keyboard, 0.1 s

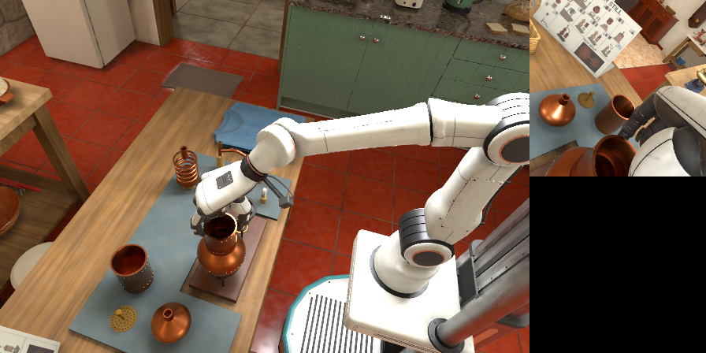R -58 745 470, -2 100 1, -97 -1 -25, 49, tips 22 18 177, 21 113 178, 9 64 89, -14 61 79, -31 60 72. Base. Camera 998, 6 75 66, 100 -7 0

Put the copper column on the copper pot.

> r2
